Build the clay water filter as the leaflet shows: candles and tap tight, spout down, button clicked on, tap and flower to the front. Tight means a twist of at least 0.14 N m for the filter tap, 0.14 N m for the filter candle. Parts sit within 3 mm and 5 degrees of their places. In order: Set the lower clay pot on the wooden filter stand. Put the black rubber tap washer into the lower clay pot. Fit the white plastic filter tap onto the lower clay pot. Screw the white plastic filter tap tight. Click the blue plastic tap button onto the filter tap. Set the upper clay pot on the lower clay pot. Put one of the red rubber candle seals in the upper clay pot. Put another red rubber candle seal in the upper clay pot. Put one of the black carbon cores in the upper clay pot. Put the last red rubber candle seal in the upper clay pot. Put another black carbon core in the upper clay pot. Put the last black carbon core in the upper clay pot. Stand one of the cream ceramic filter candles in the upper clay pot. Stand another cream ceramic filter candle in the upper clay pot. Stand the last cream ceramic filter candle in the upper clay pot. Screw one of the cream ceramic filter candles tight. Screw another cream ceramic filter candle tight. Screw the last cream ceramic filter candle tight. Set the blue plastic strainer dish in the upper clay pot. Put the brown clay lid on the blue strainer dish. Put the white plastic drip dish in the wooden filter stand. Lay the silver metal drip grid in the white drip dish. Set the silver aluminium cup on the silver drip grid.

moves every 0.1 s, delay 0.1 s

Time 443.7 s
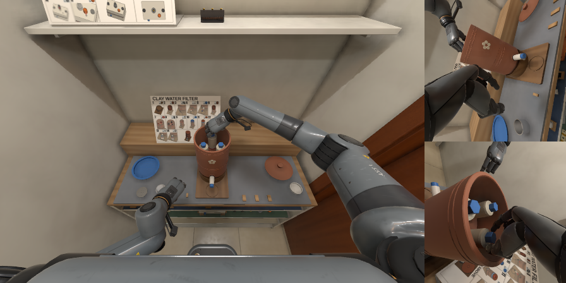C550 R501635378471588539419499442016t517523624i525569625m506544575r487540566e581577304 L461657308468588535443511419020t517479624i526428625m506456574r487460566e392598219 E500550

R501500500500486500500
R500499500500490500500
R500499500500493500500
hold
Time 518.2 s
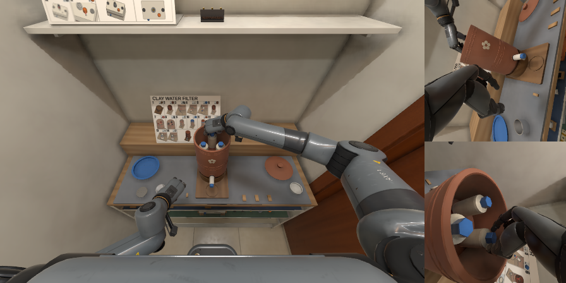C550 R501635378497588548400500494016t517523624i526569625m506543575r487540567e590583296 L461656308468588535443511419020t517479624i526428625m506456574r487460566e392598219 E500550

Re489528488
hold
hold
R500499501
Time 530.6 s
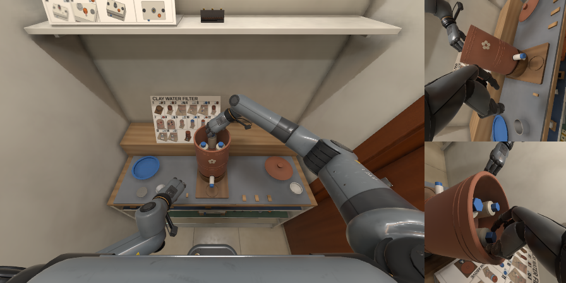C550 R501636378470588538420499439017t517523623i526569625m506544575r487540566e578581303 L461657308468588535443511419020t517479624i526428625m506456574r487460566e392598219 E500550

hold
hold
hold
Rt500505500i500496500
hold
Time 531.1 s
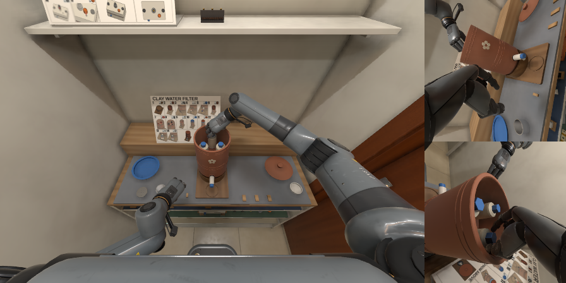C550 R501636378469588537422499438015t517524623i525568625m506544575r487540566e577581303 L461657308468588535443511419020t517479624i526428625m506456574r487460566e392598219 E500550

hold
R500500500500499500500t500499500i500496500
Ri500496500
Ri500498500
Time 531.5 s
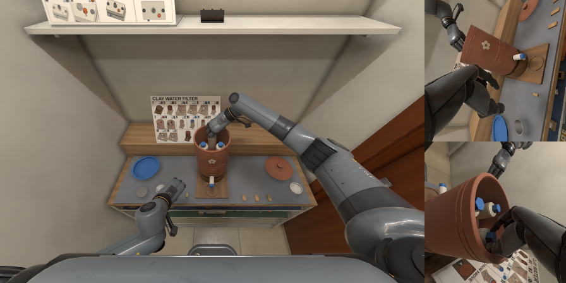C550 R501636378469588537422499437012t517525624i525564625m506544575r487540566e577581303 L461657308468588535443511419020t517479624i526428625m506456574r487460566e392598219 E500550

Rt501508498i500495498m500500499
Rt501516497i499488496m500500497r500500497
R501500501500503500500t502521494i499483493
R500500500500507500500t502519495m500500497r500500497
R499500500500512499500i498481493m500500497r500500497e514500495
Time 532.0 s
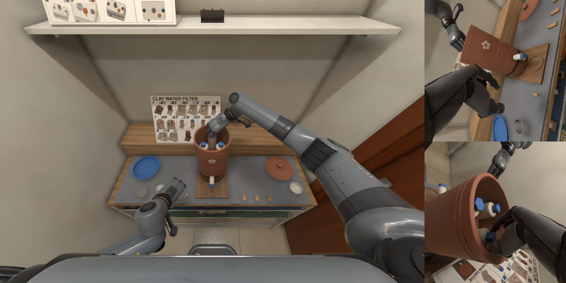C550 R501636378470588538420499440009t516528623i525563624m506544572r487540564e579581303 L461657308468588535443511419020t517479624i526428625m506456574r487460566e392598219 E500550

R499500500500516499500m500500497r500500497e517500494
R499501500501517500500t503519494m500500497r500500497e517501492
R499501500501517500500m500500497r500500497
R499501500500518500500
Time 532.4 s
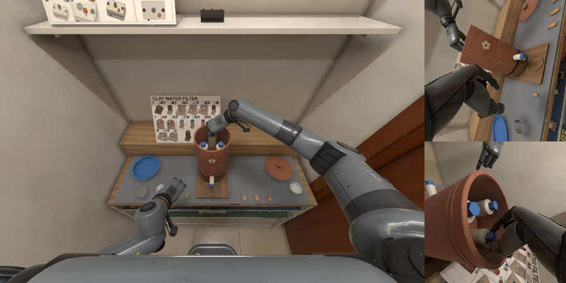C550 R501636378480588543408499460009t516528623i525563624m506544568r487540560e586581300 L461657308468588535443511419020t517479624i526428625m506456574r487460566e392598220 E500550

R499501501500518500500m500500497r500501498
R499500501501518499500
R499500500501518499500
R499501500500518499500m500501498r500501499
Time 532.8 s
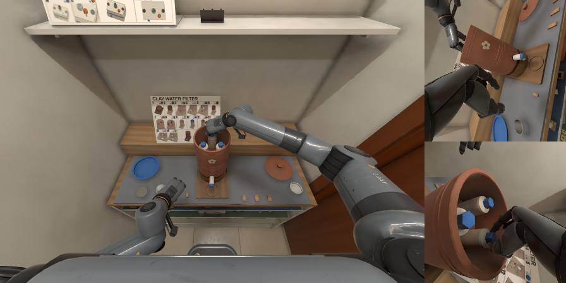C550 R501636378493588547401499487008t516528623i525563624m506544565r487541558e589582297 L461657308468588535443511419020t517479624i526428625m506456574r487460566e392598220 E500550

R498501501500518499500
R498501500501517499500
R499500500501518500500
R499500501500518500500
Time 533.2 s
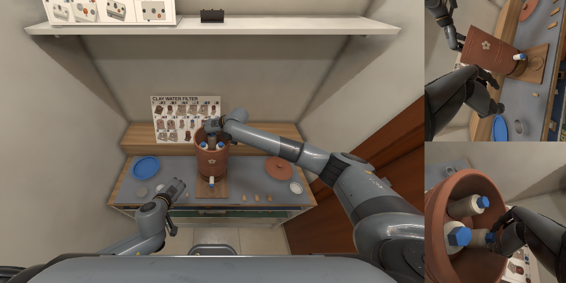C550 R501636378506588547401499514009t516528623i525562624m506545564r487542557e588589294 L461657308468588535443511419020t517479624i526428625m506456574r487460566e392598220 E500550

R498500501500518499500
R499500501500516499500
R499500501500513499500
R499500501501508499500
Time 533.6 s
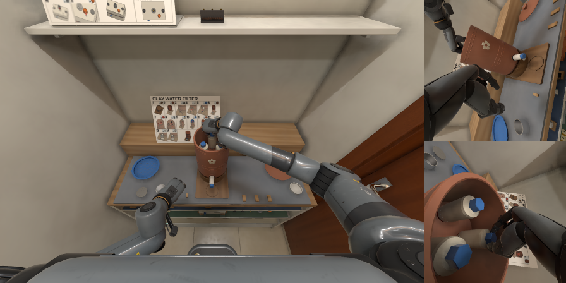C550 R501636378517588544408499538009t516528623i525562624m506545564r487542557e583595291 L461657308468588535443511419020t517479624i526428625m506456574r487460566e392598219 E500550

L500500500
R500500500500501499500
hold
hold
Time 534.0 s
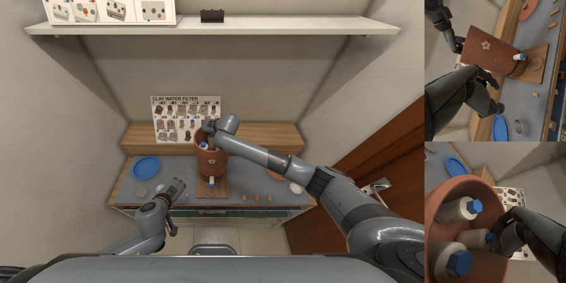C550 R501636378520588544410499543009t515528623i525562624m506545564r487542557e582596291 L461657308468588535443511419020t517479624i526428625m506456574r487460566e392598219 E500550

Rt502510498i499492498
Rt500501500i500501500
Rt500499500
Rt500499500i500502500
Rt500498500i500502500
Rt500498500i500503500
Rt500497500
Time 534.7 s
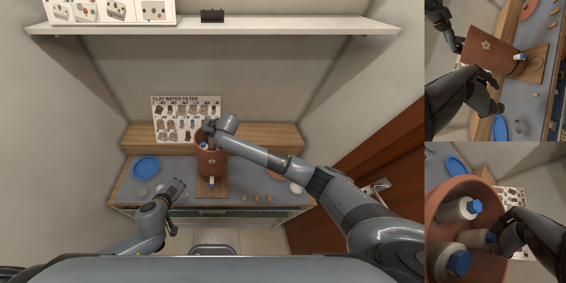C550 R501636378520588543410499543014t515525624i525565625m506545564r487542557e582596291 L461657308468588535443511419020t517479624i526428625m506456574r487460566e392598219 E500550

hold
Rt501499500i500502500m500499505r500499504
Ri500502500m500500506r500498506
R500500500500497500500i500502500m500501507r500498506
R500500500500493500500m500500506r500500505
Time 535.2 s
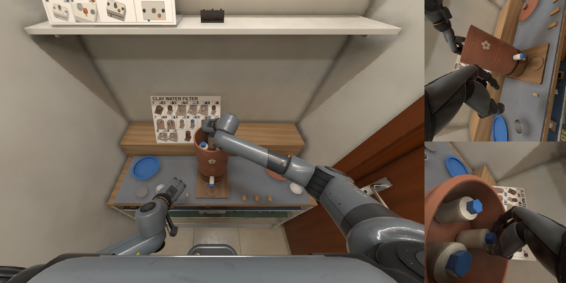C550 R501636378520588544409499542017t516523624i525568625m506544568r487540562e583596291 L461657308468588535443511419020t517479624i526428625m506456574r487460566e392598219 E500550

R501500500500489500500m500499505r500500504
R501500499500486500500t501501500
R501500499500484500500m500500502
R502500500500483500500
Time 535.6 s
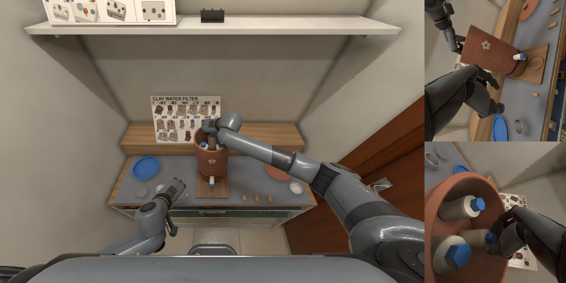C550 R501636378512588547403500525016t516523624i525569625m506544574r487540566e587591293 L461657308468588535443511419020t517479624i526428625m506456574r487460566e392598219 E500550

R502500500499482500500
R501499500499483500500
R501500500499483500500
R501500500500483501500
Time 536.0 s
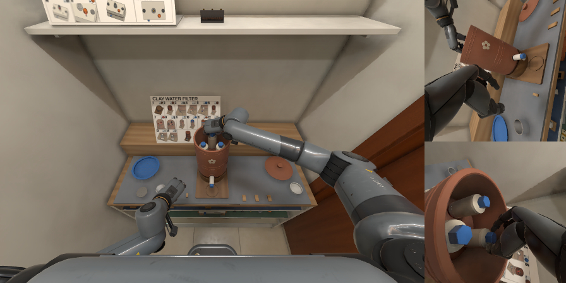C550 R501636378500588548400500499016t517523624i525569625m506544575r487540566e590582297 L461657308468588535443511419020t517479624i526428625m506456574r487460566e392598219 E500550

R502500500500483500500
R501499500499483500500
R500499500499483500500
R501499500500483500500
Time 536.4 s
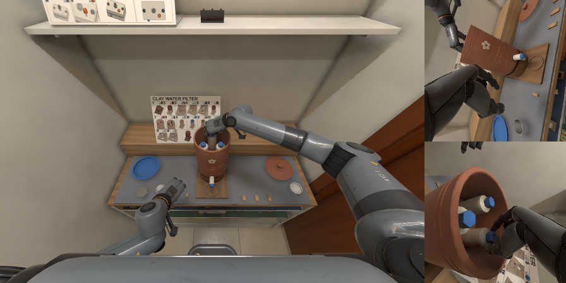C550 R501636378487588546404500473016t517523624i525569625m506544575r487540566e588579300 L461657308468588535443511419020t517479624i526428625m506456574r487460566e392598219 E500550

R501500500500483500500
R501500500499483500500
R500500500499484500500
R500500500500488500500
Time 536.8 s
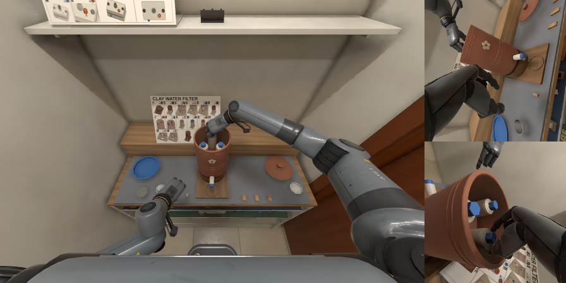C550 R501636378475588541414499449016t517523624i525569625m506544575r487540566e581579303 L461657308468588535443511419020t517479624i526428625m506456574r487460566e392598219 E500550

R501500500500493500500
hold
hold
hold
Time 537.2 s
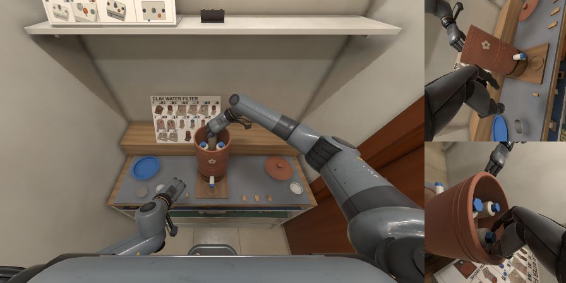C550 R501636378471588538419499442016t517523624i525569625m506544575r487540566e580579303 L461657308468588535443511419020t517479624i526428625m506456574r487460566e392598219 E500550

Rt500505500i500497500
hold
Rt500505500i500497500
Rt500499500i500496500
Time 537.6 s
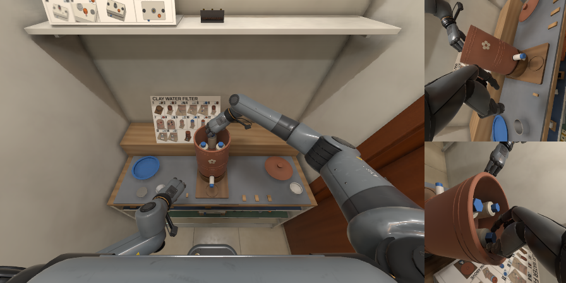C550 R501636378471588538419499442012t517527624i525566625m506544575r487540566e580579303 L461657308468588535443511419020t517479624i526428625m506456574r487460566e392598219 E500550

Rt500499500
Ri500499501
Rt500507499i500497499m500500499
Rt501513497i500492497m500500497r500500497
R500500500500502500500t501516496i499487495e503497501
R499500500500506500500m500500497r500500497
